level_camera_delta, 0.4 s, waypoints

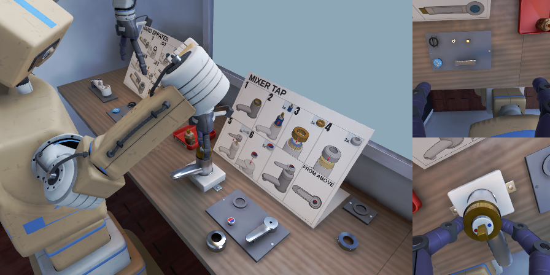R -8 565 661, 0 100 0, 23 0 -97, 39, tips 0 -27 145, 0 28 146. L -248 407 930, 0 100 0, 64 0 -77, 126, tips 0 75 146, 0 -74 147. Base. Camera 677, 0 62 79, 100 0 0

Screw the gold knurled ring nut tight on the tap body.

R501500499500595500485t500534484i500452474 L500500500 B500500500
